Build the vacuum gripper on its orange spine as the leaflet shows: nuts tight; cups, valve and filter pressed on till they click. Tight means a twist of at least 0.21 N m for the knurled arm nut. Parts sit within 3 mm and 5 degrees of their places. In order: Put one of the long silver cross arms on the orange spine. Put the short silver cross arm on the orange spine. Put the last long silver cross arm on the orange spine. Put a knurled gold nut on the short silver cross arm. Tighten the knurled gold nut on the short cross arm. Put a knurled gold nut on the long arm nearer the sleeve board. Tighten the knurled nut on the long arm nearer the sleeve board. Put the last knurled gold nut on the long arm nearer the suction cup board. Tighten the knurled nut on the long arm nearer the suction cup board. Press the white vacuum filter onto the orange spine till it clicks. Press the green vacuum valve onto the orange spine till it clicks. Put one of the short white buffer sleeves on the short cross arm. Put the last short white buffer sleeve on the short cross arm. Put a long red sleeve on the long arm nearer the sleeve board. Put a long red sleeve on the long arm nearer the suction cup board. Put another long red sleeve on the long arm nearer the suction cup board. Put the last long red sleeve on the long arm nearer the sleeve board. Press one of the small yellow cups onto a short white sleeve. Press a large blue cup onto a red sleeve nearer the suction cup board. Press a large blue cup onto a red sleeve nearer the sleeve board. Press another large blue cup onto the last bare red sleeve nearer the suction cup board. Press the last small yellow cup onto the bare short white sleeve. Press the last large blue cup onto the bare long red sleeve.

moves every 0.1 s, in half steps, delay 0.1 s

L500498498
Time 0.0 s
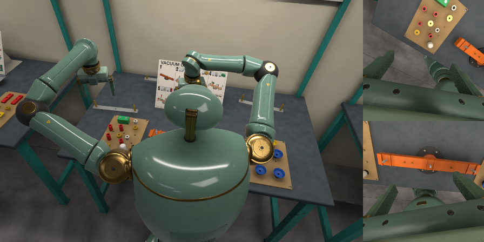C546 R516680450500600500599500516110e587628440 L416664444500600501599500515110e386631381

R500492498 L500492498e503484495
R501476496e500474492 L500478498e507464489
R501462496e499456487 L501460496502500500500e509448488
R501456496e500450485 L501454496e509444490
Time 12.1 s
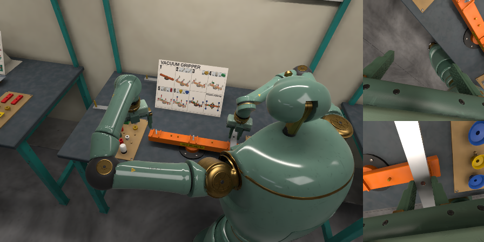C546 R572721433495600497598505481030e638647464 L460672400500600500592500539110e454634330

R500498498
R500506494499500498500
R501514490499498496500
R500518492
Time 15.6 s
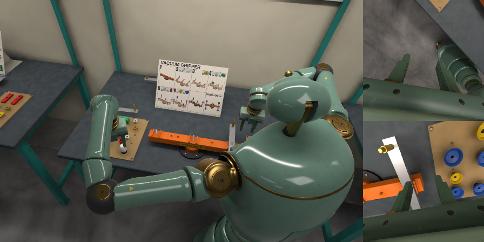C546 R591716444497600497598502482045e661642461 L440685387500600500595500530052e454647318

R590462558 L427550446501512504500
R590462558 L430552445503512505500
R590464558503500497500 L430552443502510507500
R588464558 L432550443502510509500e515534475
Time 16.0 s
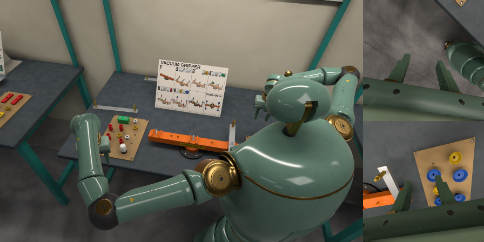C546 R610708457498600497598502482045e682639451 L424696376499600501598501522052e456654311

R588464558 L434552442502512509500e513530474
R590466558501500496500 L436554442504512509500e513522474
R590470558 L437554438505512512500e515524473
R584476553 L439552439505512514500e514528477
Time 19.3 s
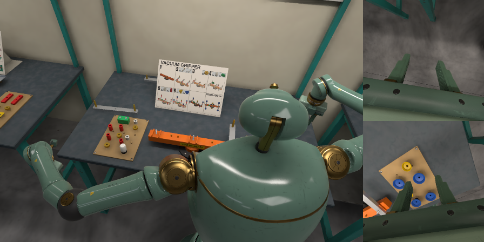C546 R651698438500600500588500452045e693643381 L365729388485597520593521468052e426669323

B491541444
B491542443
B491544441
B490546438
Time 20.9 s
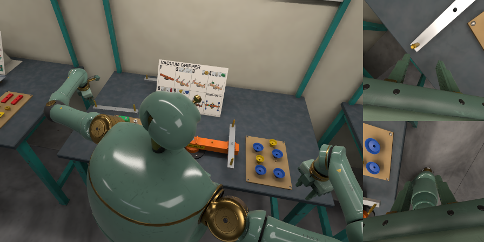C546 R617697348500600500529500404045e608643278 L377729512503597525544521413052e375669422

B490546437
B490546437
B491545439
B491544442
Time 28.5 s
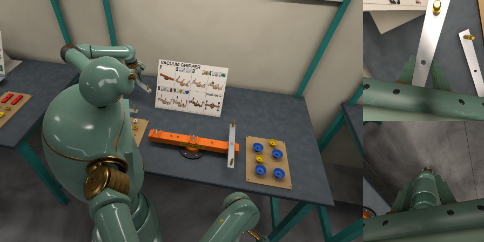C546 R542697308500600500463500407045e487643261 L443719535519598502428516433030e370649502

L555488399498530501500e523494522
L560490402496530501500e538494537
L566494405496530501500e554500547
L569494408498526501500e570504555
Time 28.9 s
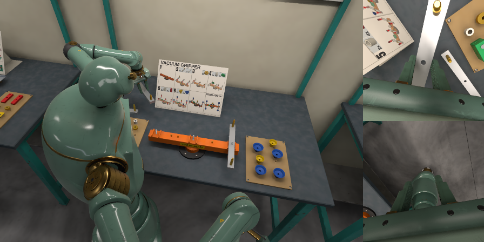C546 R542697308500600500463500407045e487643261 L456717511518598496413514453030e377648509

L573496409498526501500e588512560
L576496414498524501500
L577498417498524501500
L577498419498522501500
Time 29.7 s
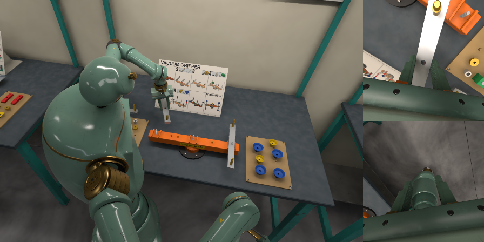C546 R542697308500600500463500407045e487643261 L486716477512599490402510484030e422655526

L576498421500522502500e635510479
L577498419500522502500
L574498420498522501500
L573496424498522500500
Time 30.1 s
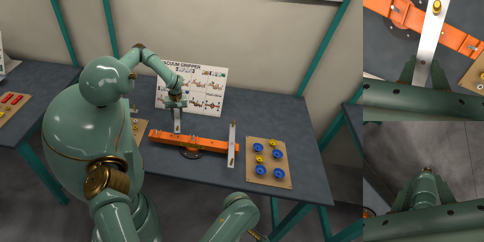C546 R542697308500600500463500407045e487643261 L503717459508599488400508501030e453658522

L570496427500522500500
L564500436500518500500
L544510456500512500500
L522516477498506500500
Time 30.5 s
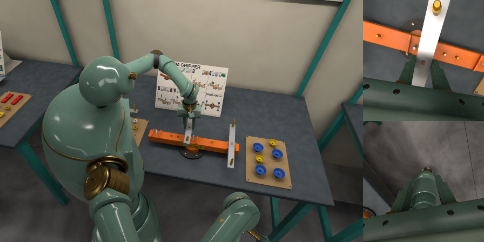C546 R542697308500600500463500407045e487643261 L518717444504599487402506516030e474660510

L508512494
hold
hold
hold
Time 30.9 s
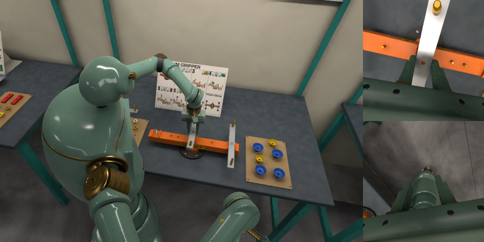C546 R542697308500600500463500407045e487643261 L521720440504599486402507519030e477662507

hold
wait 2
L500498502
hold
hold
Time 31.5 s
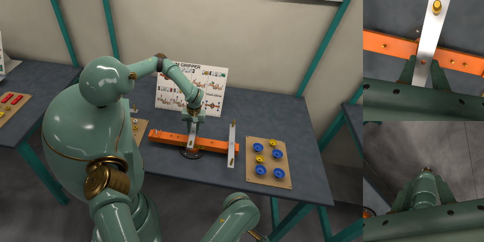C546 R542697308500600500463500407045e487643261 L521720441504599486402507519030e477662507

hold
L501500502500500492500
L505504503500498485500
L503506503500498485500
L501508502499498489500
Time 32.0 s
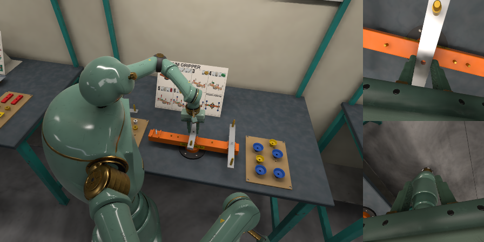C546 R542698308500600500463500407045e487643261 L522720441510599486402512518030e476663508

L501512502
L500516502500500498500
L498514500
L498510500
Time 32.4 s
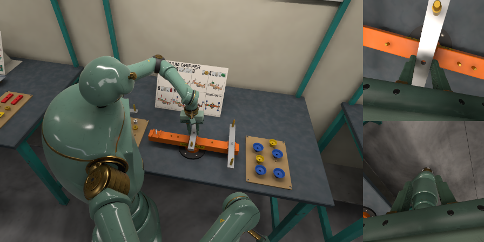C546 R542697308500600500463500407045e487643261 L523723442514598486403517517030e474666509

hold
hold
hold
L500510500
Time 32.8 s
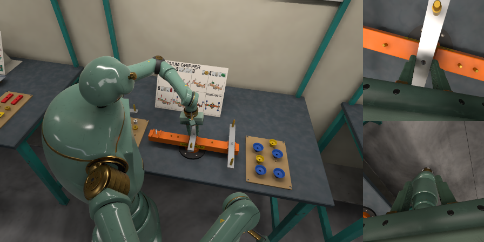C546 R542697308500600500463500407045e487643261 L523725441515598486403517517030e474667509

L500522500
L498526500
L498522501
L498516501
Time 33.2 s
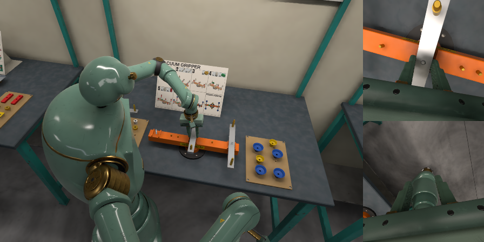C546 R542697308500600500463500407045e487643261 L523729441514598486403517517030e474669509

L500508500
hold
hold
L500502500498500500515
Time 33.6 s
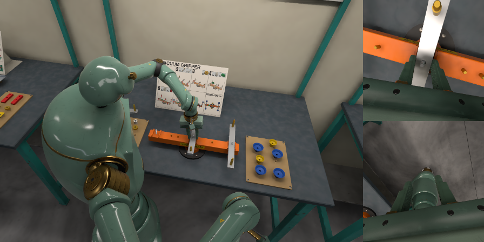C546 R542697308500600500463500407045e487643261 L523732441514598486403517517030e474670508

hold
hold
hold
hold
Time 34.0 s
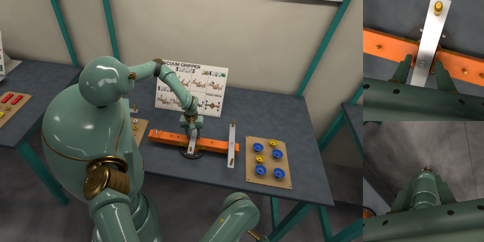C546 R542698308500600500463500407045e487643261 L523732441515598485403517517045e473671509

hold
L501476502
L509448506500496500500
L526428511500492500500
L543424517500488500500
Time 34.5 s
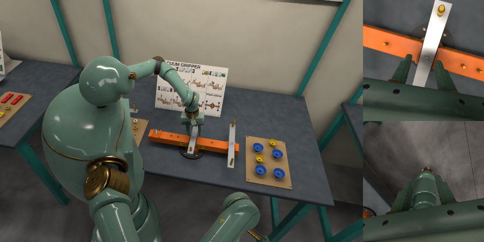C546 R542697308500600500463500407045e487643261 L525724443515598486403517515045e474667509

L554436522500484500500
L556454525500484500500
L541480519500488500500
L526498513502492500500
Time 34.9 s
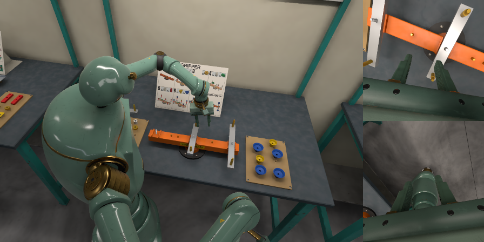C546 R542697308500600500463500407045e487643261 L536712447516598487402517505045e477660508

hold
L502502500
hold
hold
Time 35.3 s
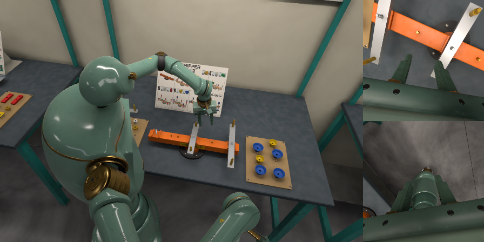C546 R542697308500600500463500407045e487643261 L538713448516598488401517502045e479659507

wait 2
B500500502
B499499507
B497498516
B496497525
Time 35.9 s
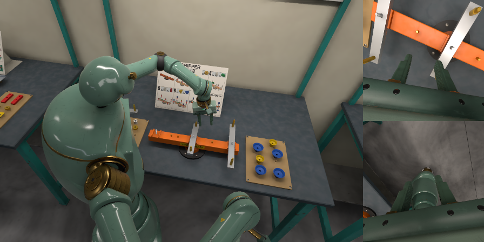C546 R542697309500600500464500407045e488643261 L537713449516598488401517502045e477660507

B495496532
B494495540
B493494548
B491493555
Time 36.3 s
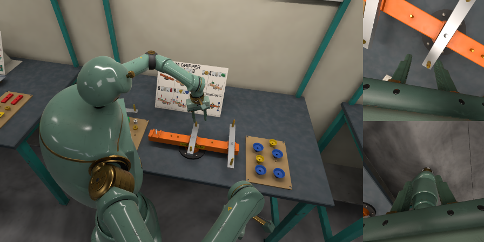C546 R548698318500600500473500404045e498643265 L529713457517598490402517492045e464660509

B490492561
B490491566
B489490572
B489490575
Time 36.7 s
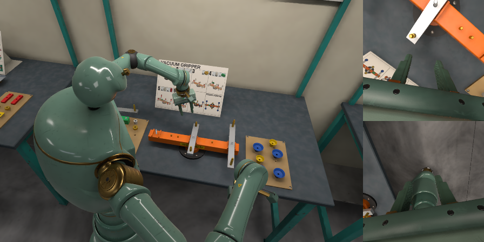C546 R555697337500600500491500400045e515643276 L512713470519598493405517475045e438660510

B488489578
B488489580
B488489581
B488489582
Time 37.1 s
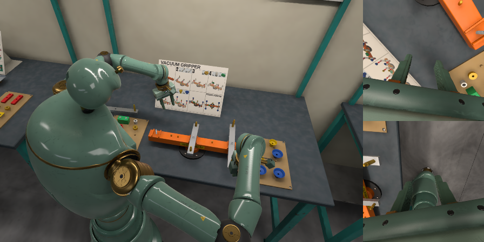C546 R559697363500600500515500401045e535643294 L486713482520598498413517453045e405660503

B488489582
B488489581
B488490578
B488490576
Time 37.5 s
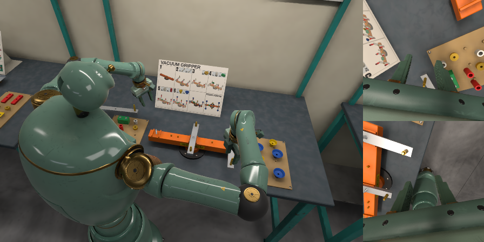C546 R557697390500600500538500408045e551643318 L457713488520598503428517433045e373660488

B489490572
B490491568
B491492561
B492493555
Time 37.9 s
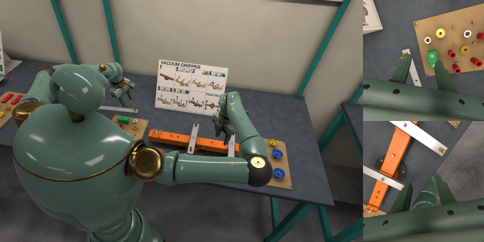C546 R549697413500600500557500418045e559643341 L430713486519598507444517419045e349660469

B493494548
B493495540
B494495533
B496496525
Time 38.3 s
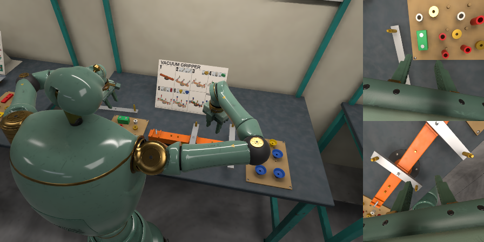C546 R541697428500600500569500428045e562643358 L413713483518598510457517411045e335660453

B498498517
B499499508
hold
hold
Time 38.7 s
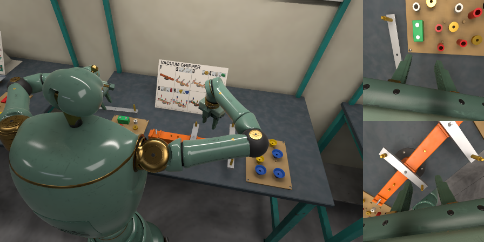C546 R538697433500600500573500432045e562643364 L407713480517598511462517409045e330660447

hold
R500506500e501518502 L500508500e500510502
R500522500e503546505 L500524500e499528504
R500540500e505566505 L500538500e499544506
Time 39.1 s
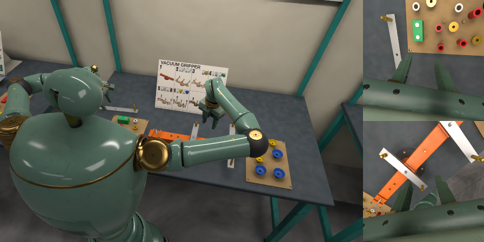C546 R538698433500600500573500431045e562645364 L407714480517598511462517409045e330660447

R500544500e505568505 L500542500e498548508
R500540498e503568505 L500540500e496548509
R500526498e503554505 L498526500e496536507
Re500530502
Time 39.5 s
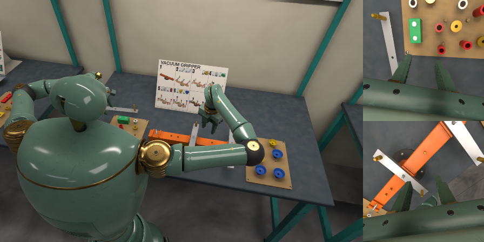C546 R538707433500600500573500432045e563659365 L407723480517598511461517409045e330671448

hold
hold
hold
hold
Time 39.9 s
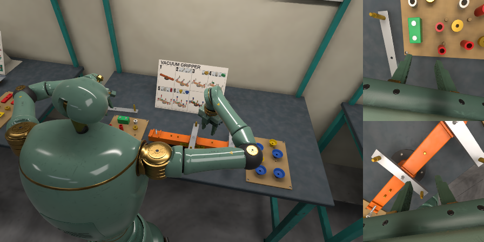C546 R538708433500600500573500432045e563663365 L407724480517598511461517409045e330672449

L497512520497494503500
L495522544494488507507
L492532562494484509500
L492538572493480511500
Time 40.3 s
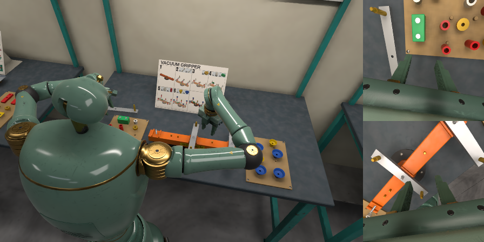C546 R538708433500600500573500432045e563663365 L406726485514599509465514407052e332673450

L491540576493480511500
L490542578491478510500
L492544572492480508500
L492544564494482509500
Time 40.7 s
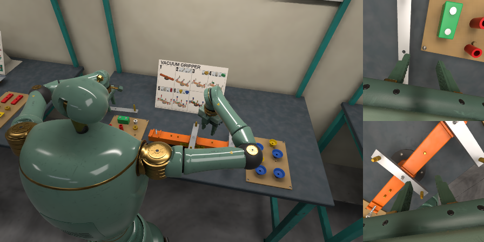C546 R538708433500600500573500432045e563663365 L405735501506600503479505402052e345676454

L494538546497488505500
L497528528499492504500
L497514512
hold
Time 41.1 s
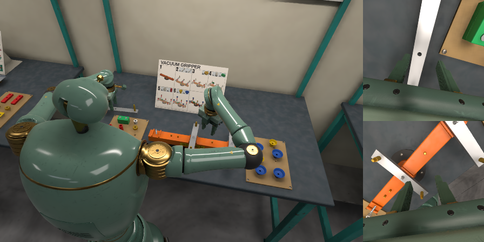C546 R538708433500600500573500432045e563663365 L404743512502600499488499401052e358680456

hold
hold
L503516505
L504532507502502500500
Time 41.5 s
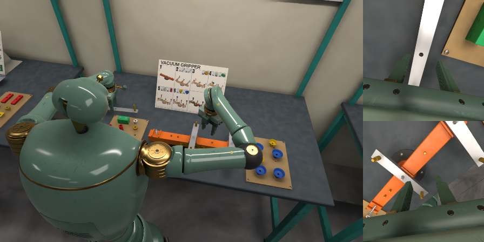C546 R538708433500600500573500432045e563663365 L404744512501600499489500401052e358680456

L505532503
L502522500
L500510500
hold
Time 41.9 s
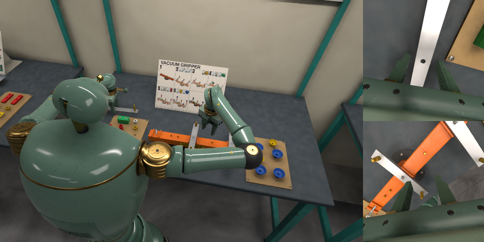C546 R538708433500600500573500432045e563663365 L405750513501600500488500401052e361683456

hold
L500500500500500500466
hold
hold
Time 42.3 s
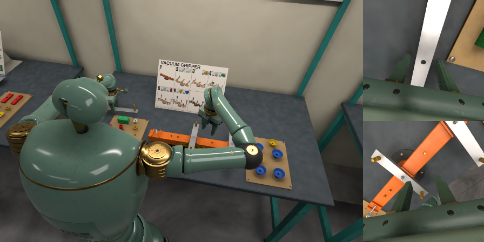C546 R538708433500600500573500432045e563663365 L405751513501600500488500401035e361683456

hold
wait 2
L506470493500496500500
L514444485500490500500
L537430468500478498500
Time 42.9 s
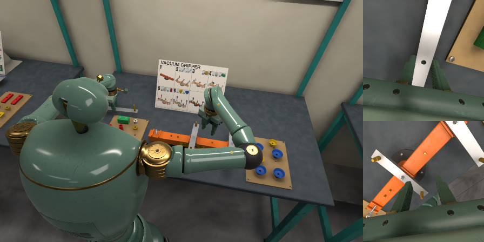C546 R538709433500600500573500432045e563663365 L405749513501600500489500401030e361683456

L557434449500464498500
L570446437500456500500e506462508
L576460431498454500500e519464507
L578466429498454500500e526468505
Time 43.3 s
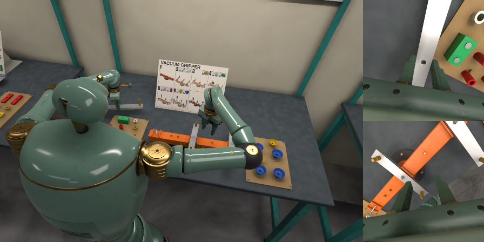C546 R538708433500600500573500432045e563663365 L416736503501600501514501401030e359675457

L580466430498454500500e536468505
L580466430498452500500e542464505
L578464429500452500500
L581464428500452498500
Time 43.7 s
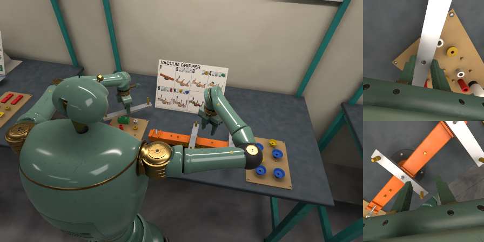C546 R538709433500600500573500432045e563663365 L432730488500600500548500412030e366668458

L578466429499454498500
L576466431498454500500
L578466429500454500500
L578468429500454500500
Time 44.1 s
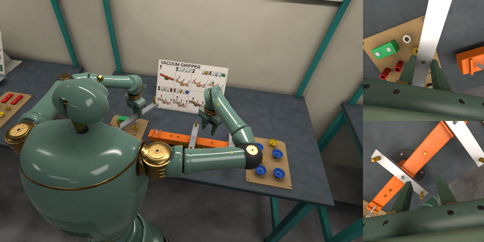C546 R538708433500600500573500432045e563663365 L449724472501600499577499436030e378660457

L576468429499454498500
L571472434500456500500
L568478437500458500500
L549492455500470498500
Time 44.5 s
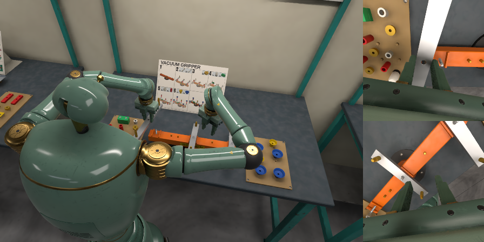C546 R538709433500600500573500432045e563663365 L465718457500600499594500466030e394652452

L529506475500482498500
L511506488
hold
hold
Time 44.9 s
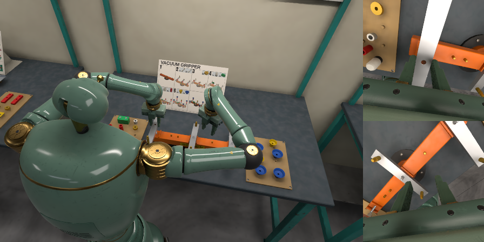C546 R538709433500600500573500432045e563663365 L473719451500600499598500482030e401651449

hold
L503506497
L506516493
L503520495
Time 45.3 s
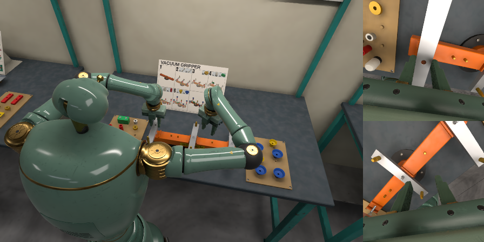C546 R538708433500600500573500432045e563663365 L473720450501600499598499482030e402651449

L501518496502500500500
L499514498
L499508498
L498504500
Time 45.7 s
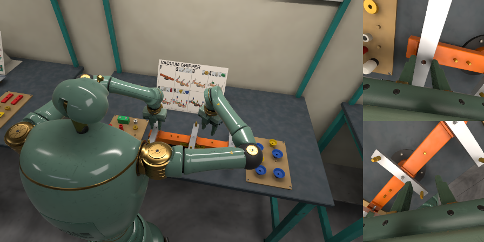C546 R538708433500600500573500432045e563663365 L474724450500600500598500482030e403654449

hold
hold
hold
L500506498
L500518498
